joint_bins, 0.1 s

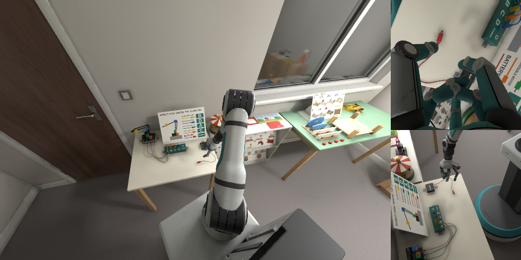R joints 42 46 110 56 33 -51, 502 -250 122, 34 30 -89, 74 -67 7, 53, tips 0 -61 146, 20 -7 147, -12 -18 91, -12 17 147, 14 5 119. Torso joints 737. Base. Camera 12 143 966, 60 -37 -71, -52 -85 0

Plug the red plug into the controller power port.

127 130 126 123 132 148 85 128 128 128 128 128 128 128 128 128 128 128 128 128 128 128 128 128 128 128
